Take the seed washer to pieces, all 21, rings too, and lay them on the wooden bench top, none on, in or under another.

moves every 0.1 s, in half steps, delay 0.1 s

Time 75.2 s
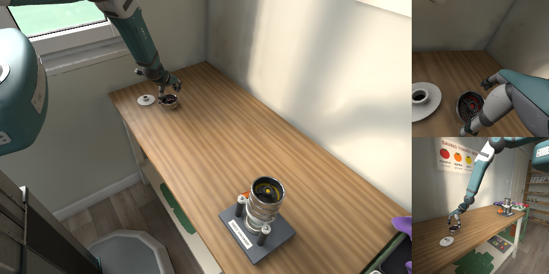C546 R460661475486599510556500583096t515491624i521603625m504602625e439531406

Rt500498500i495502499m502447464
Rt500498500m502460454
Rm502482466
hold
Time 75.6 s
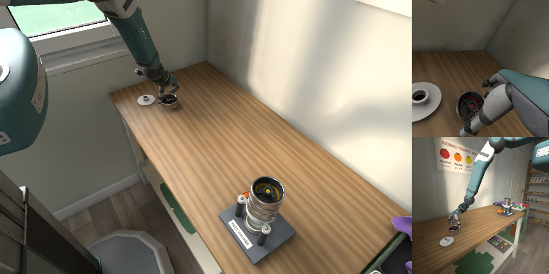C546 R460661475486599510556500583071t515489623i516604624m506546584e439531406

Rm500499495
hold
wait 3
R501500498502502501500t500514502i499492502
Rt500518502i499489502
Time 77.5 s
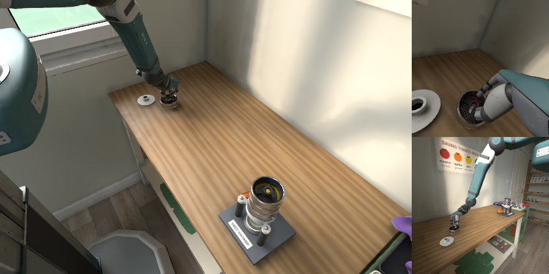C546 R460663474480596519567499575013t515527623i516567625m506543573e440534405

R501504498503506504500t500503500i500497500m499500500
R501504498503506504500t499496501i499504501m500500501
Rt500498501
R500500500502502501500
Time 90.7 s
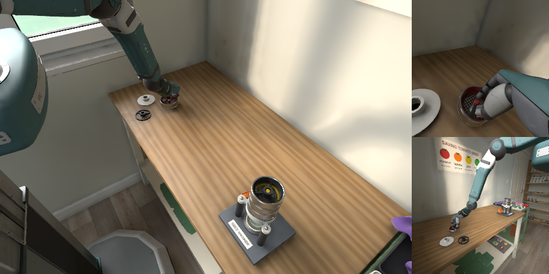C546 R460668474477595523571500571009t515529625i515564625m506543574e440540404

Rt500506500i501495500
Rt500506500i501495500
R500500500t500501500i500499500
Rt500505498i500495498m500500499
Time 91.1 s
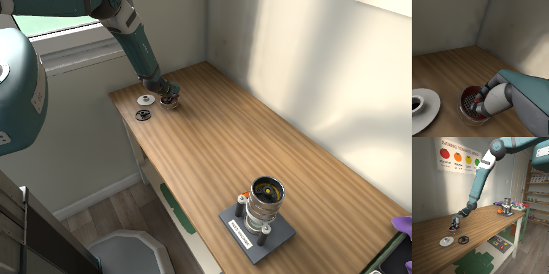C546 R460668474477595523571500571001t515535625i516559626m506543574e440540404

Rt501507497i501493497m501500497
hold
Rt500508498i501493498m500500497
Rm500500497
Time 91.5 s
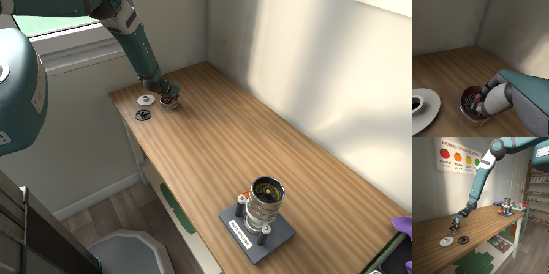C546 R460668474477595523571500571000t515535624i516558625m507543572e440540404

Rm500500497
hold
Rm500500497
R500496500
R500492500t501507498m500500497
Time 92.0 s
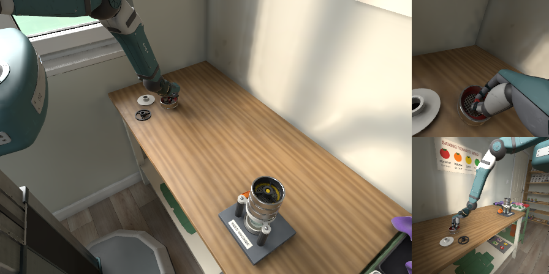C546 R460668474477595523571500571000t515536625i516558625m507544568e440540404

R500490500
R500492500
R501492498m500501499
R501492498
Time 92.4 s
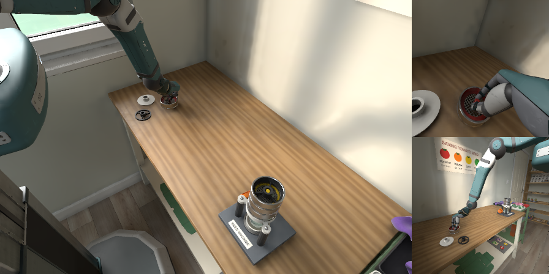C546 R460666474477595523571500571000t515536625i516558625m507544565e440538404

R501490498
R500492500
R500494500
hold
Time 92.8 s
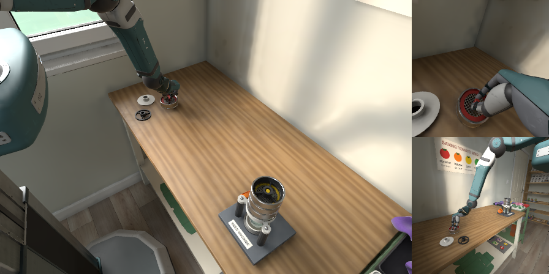C546 R460665474477595523571500571001t515536625i516558625m507545565e440536405

hold
hold
R500492500
R500484500
R500472500
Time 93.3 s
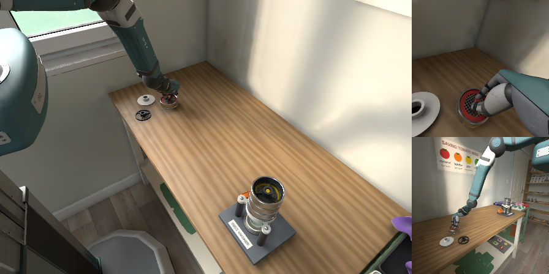C546 R460664474477595523571500571001t515536625i516558625m507545565e440535405

R498466495
R496470478499502502500
R495480459
R495490447500504500500
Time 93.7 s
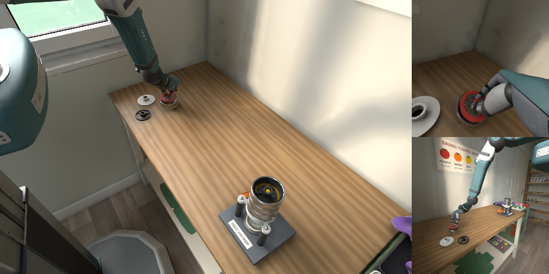C546 R460658472477595523571500570001t515536625i516558625m507545565e441528406

R492498443
R491504441500504500500
R493504442
R493504442500504500500
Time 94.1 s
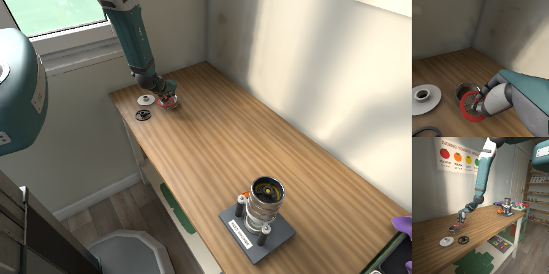C546 R458657461478594524573500569001t515536625i516558625m507545565e443523405

R494508444
R496522452497504501500
R497536464
R499542481
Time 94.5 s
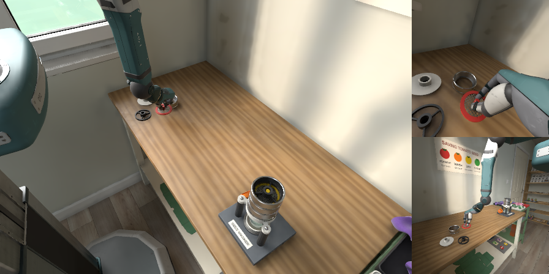C546 R457659449478595524574500567001t515536625i516558625m507545565e445523404

R501538494
R500528500
R500520500
hold
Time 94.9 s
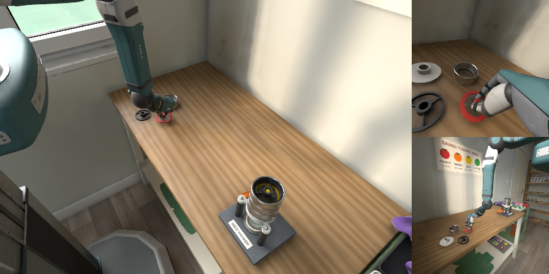C546 R457667447478595524575501567001t515536625i516558625m507545565e445531404

hold
hold
hold
R500502500
R500504500
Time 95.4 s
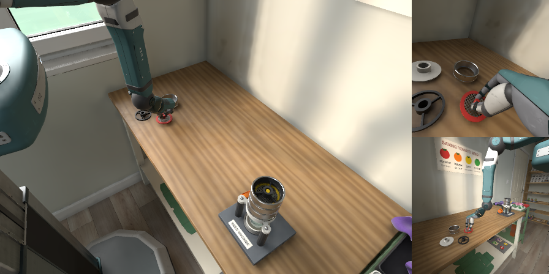C546 R457668447478595524575501567001t515536625i516558625m507545565e445532403

R500506500
R500506500
R500506500
R500506500
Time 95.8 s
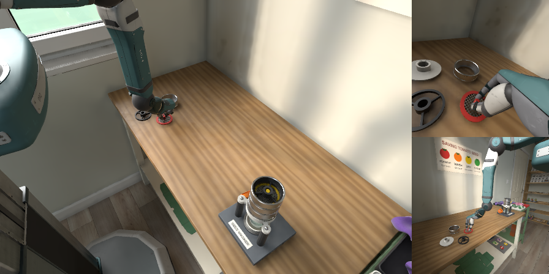C546 R457669447478595524575501567001t515536625i516558625m507545565e445533403

R500506500
R498506499
R498504499
R500500500
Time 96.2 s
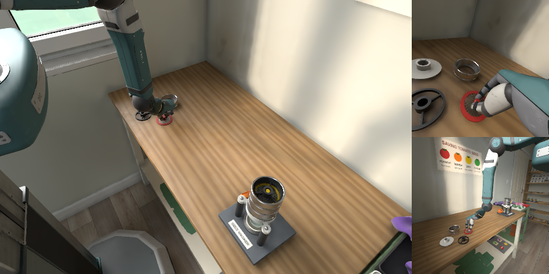C546 R457670447478595524575501567001t515536625i516558625m507545565e444534403

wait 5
Rt502506499i501495499
Rt500502500i500498500
Rt500499500i500501500
Rt500497500i500503500
Rt500495499i500505499
Rt500490499i499510499m500498503
Rt499489499i499507500m500498504
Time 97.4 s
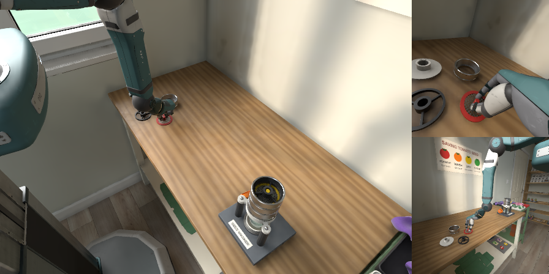C546 R457670447478595524575501567006t516532624i516562625m507544565e444534403

Rt500494500m500500503
Rt500499500m500500502
Rm500500502
Rt500502500
Rm500500502
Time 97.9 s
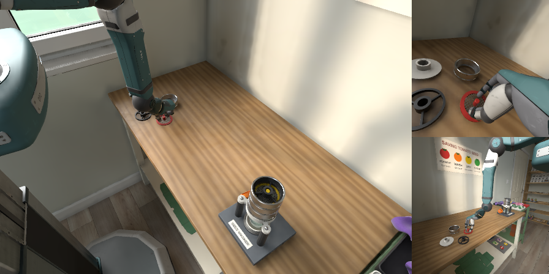C546 R457670447478595524575501567016t515525624i515568625m507543569e444534403

Ri500499500m500500502
R500498500t500493500i500506500m500500502
R501486498t500483500i500517500m499500502
R501470498t500485500m499500502
R501452498i500509500m500501502
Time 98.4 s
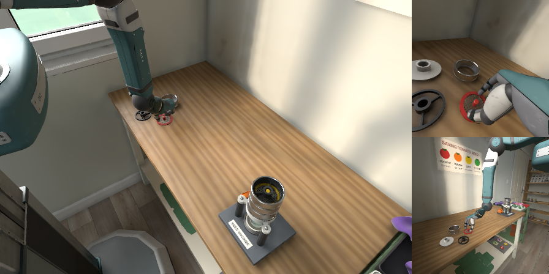C546 R457669447478595524575500567031t515515624i515579626m506543572e445533403

R505440496501502498500
R523438483501504498500
R543440471497506496500
R558450461496508495500
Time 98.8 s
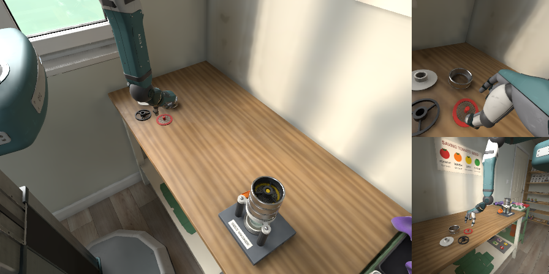C546 R460657445480595525576499565039t515510624i515584626m506544574e446522403

R564458453496510495500
R568464450496512495500
R568464450496512495500
R567464452493510496500
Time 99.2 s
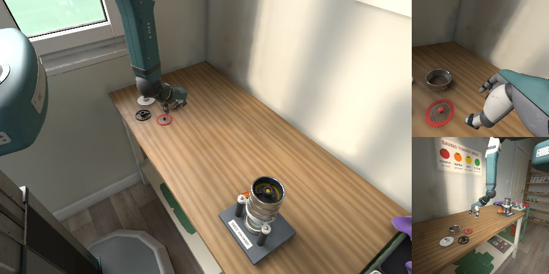C546 R473648435485596523581498559039t515509624i515584626m507544574e455512398

R567464452493510496500
R567464452496510495500
R570464451496510495500
R571464452493510496500
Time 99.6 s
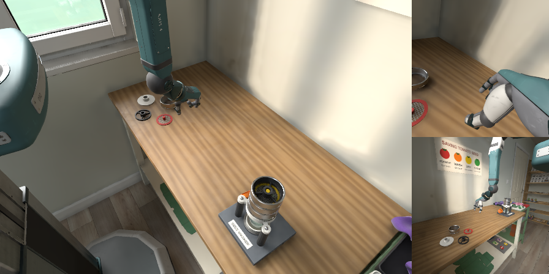C546 R487640426489597521585498553039t515509624i515584626m507544574e463504391

R571464450493510496500
R567464448495510497500
R563464448495510497500
R558466443495510497500
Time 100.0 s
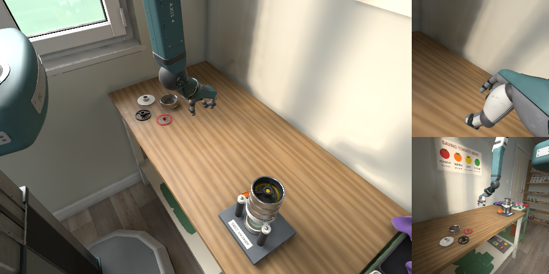C546 R501633415493598517588498547039t515509624i515584626m507544574e470496382

R555468437493510496500
R550470429493510496500
R547474426492510498500
R546474425492510498500
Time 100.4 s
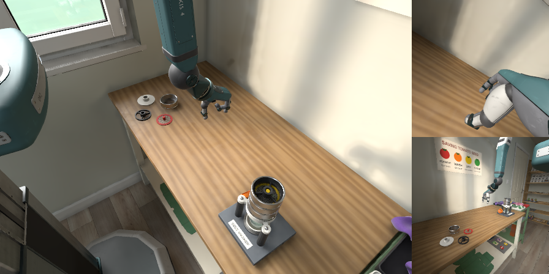C546 R511626402496599513591498540039t515509624i515584626m507544574e474489372

R544474424492510498500
R542474423492510498500
R542474423492510498500
R541474424492510498500
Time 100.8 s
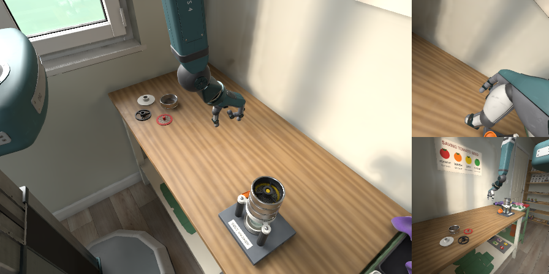C546 R520621387498600508594499534039t515509624i515584626m507544574e478484362

R541474424492510498500
R542476423492510498500
R543478421494510499500
R540482417494512499500
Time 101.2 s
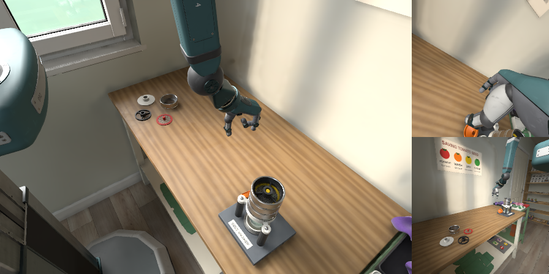C546 R528616371500600503596499527039t515509624i515584626m507544574e479479352

R536486413496514500500
R530494407496516500500
R525502404497518501500
R521510402498520499500
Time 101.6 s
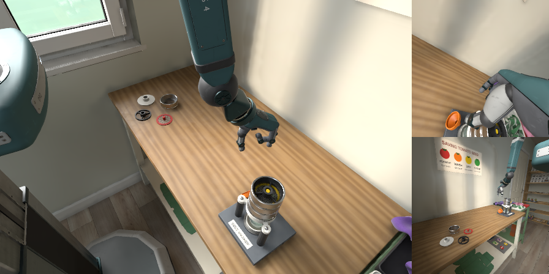C546 R535614353500600500599500517039t515509624i515584626m507544574e481477341

R519512403500520500500
R515510415500518500500
R512506427500516500500
R507504445500512500500
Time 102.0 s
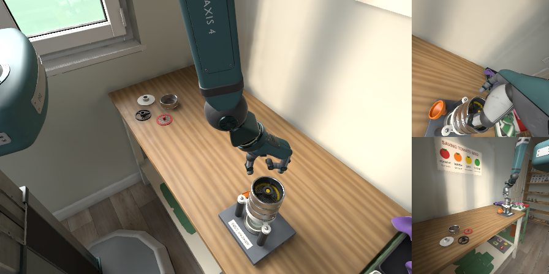C546 R538616336500600500600500503039t515509624i515584626m507544574e483479331

R505504462498508499500
R503504479
hold
R501500498500500500500
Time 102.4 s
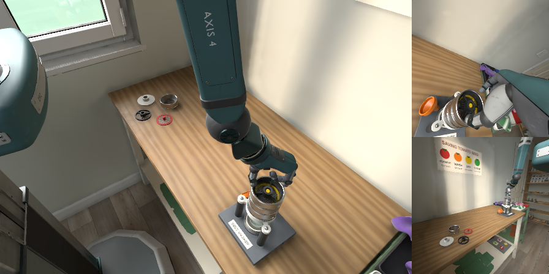C546 R539617329500600500600500499039t515509624i515584626m507544574e484480326

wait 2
Rt500498500i501503500m499500504
Rt500491501i502510501m499505523
Rt500484501i504517500m498528544
Rt500482499i505517498m497552543
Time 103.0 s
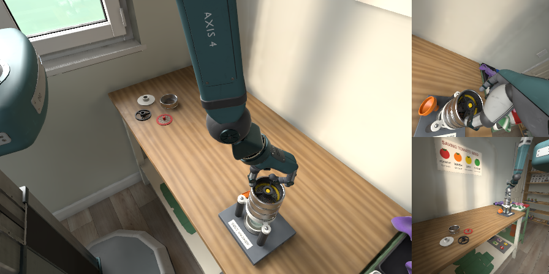C546 R539617329500600500600500499057t515500625i517596627m505549600e484480326

Rm498551525
Rm501536507
Rt500498499m501517500
hold
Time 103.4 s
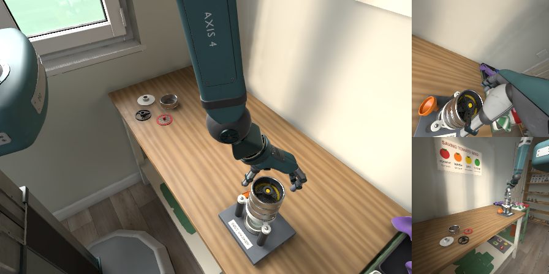C546 R539617329500600500600500499096t515489623i521605625m503602626e484480326

hold
hold
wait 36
R501506498t500502501i500499500m500497500
R501512498
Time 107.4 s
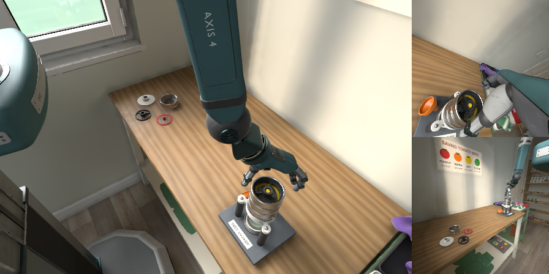C546 R539617329500600500600500499096t515488623i521605625m504606625e484480326

R501520498t500502501
R500524500
R498528499
R500528500
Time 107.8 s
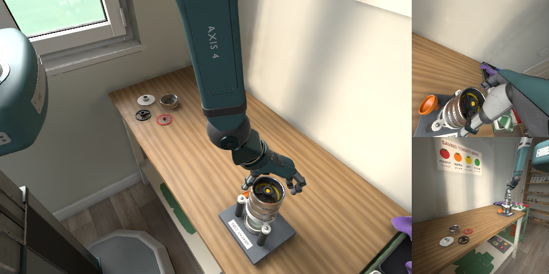C546 R540621329500600500600500498096t515490624i520599626m504603625e486483326

R501524498
R503516499
R500508500
hold
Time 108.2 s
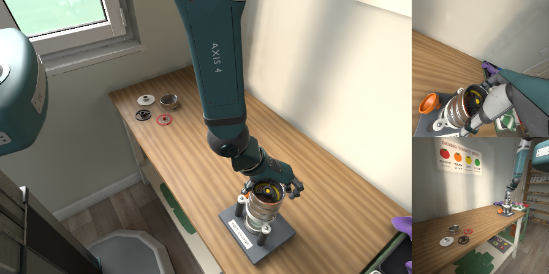C546 R540625329500600500600500498096t515490624i520599626m504603625e488487326

Ri501504499
Ri501505498
Rt500505500i501500499m500494500
Rt500506501i500498500
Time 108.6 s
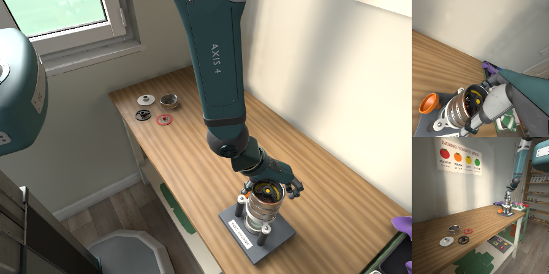C546 R540625329500600500600500498096t515491624i521601626m504603625e488488326

Rt500506500m500494500
Rt500505500i500506498m500495500
Rt500504500i500507498m500495500
Rt500499500m500495500
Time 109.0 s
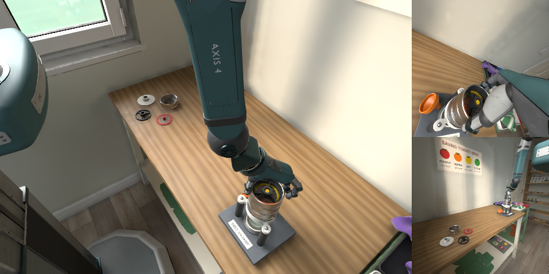C546 R540625329500600500600500498084t515498624i521598627m504595625e488488326

Rm500495500
Rm500495500
Rm500495500
Rt500507501i500498501m500499500
Rt501519501i500491502m500496500
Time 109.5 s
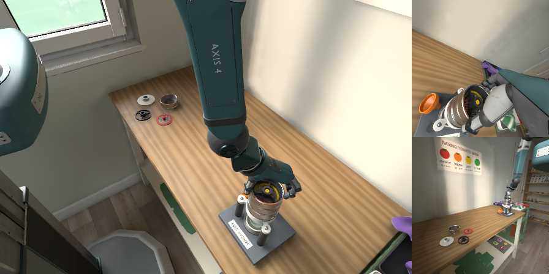C546 R540625329500600500600500498084t515496624i521602625m504589625e488488326

Rt501530500i499483503m500492499
R500496500t501528500i499484503m500488499
R503494499t501527497i500486501m501488498
R503492499i500487501m501487499
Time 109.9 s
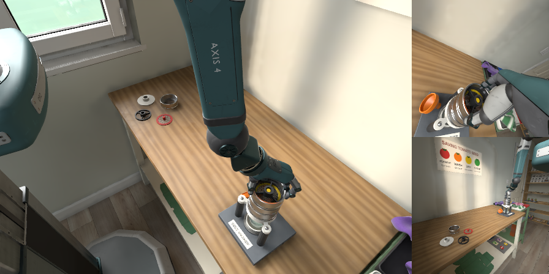C546 R540625329500600500600500498069t516507626i521593628m503589625e488487326

R500492500
R497492501i499489501
R497492501
R500494500
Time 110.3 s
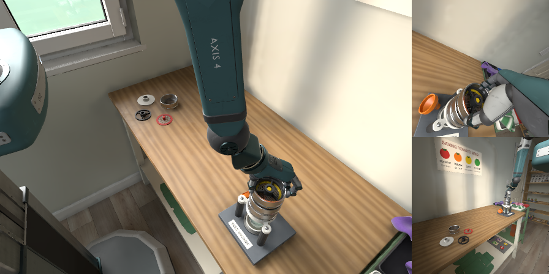C546 R540623329500600500600500498068t516507625i521591628m504589625e487486326

hold
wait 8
R498502499
R498506499
R498506499
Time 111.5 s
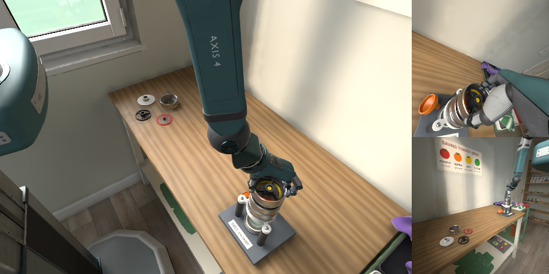C546 R540623329500600500600500498068t516507625i521591628m504589625e487486326

R500506500
R500506500
R500506500
R501504498
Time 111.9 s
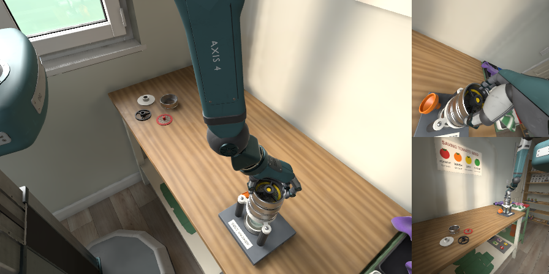C546 R540625329500600500600500498068t516507625i521591628m504589625e488487326

R503504499
R500506500
R500500500500500500500
hold
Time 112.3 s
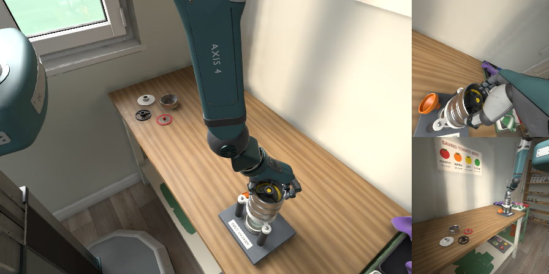C546 R540625328501600500600499498068t516507625i521591628m504589625e488488326

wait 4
Rt500523498i500490501m500489499
Rt500510500i500496501m500495500
Rt500499500i500501500m500501500
Rt500497500i500502500m500503500
Rt500496500i500503499m500505500
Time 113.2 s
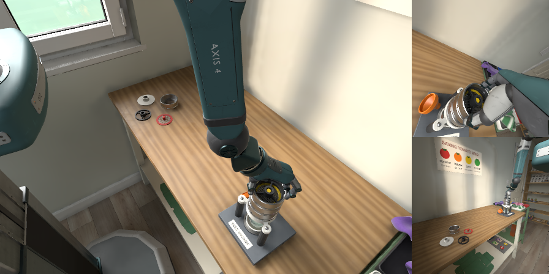C546 R540625328501600500600499498071t516505625i521594628m504590626e488488326

Rt500489500i500506499m500511500
Rt500489500i500509498m500508500
Rt499493499i500512497
Ri500507497
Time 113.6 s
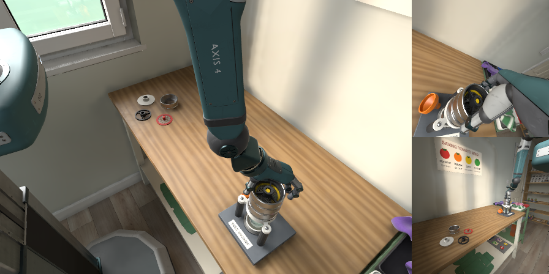C546 R540625328500600500600500498091t516495625i521601626m504600626e488488326

Ri500501500
Ri500497501
Ri500497501
hold
Ri500498500
R499502502
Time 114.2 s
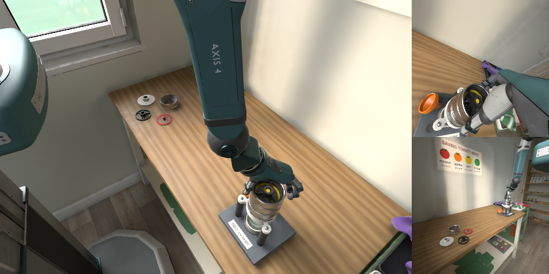C546 R540625328500600500600500498092t515493625i521601626m504600626e488488326

R500506504
R500506504
hold
R499500502
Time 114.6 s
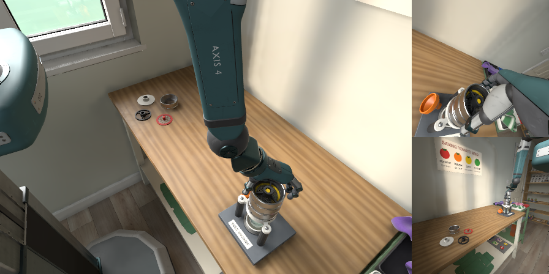C546 R540626329500600500600500499092t515493625i521600625m504600626e488488326

hold
Rt500502500i500498500m501498500
Rt500504500i500495500m501496500
Rt500504500m500496500
Rt500504500i500496500m500496500
